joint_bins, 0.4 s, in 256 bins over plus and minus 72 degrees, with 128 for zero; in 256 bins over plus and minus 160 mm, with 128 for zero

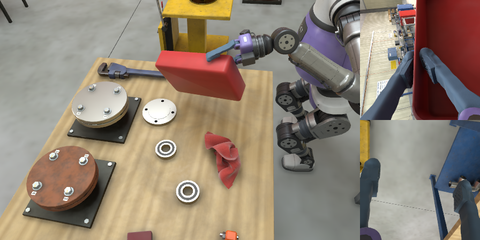R joints 119 9 -91 81 -62 98 -106, 445 6 200, 0 0 -100, 0 100 0, 100. L joints -26 83 54 105 -120 47 -51, 530 598 277, 95 20 -23, -18 -24 -95, 2. Torso joints 161. Camera 455 1271 809, 17 -62 -77, -98 -20 -6

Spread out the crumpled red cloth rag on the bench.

128 128 128 128 128 128 128 255 128 114 133 136 147 136 164 0 128
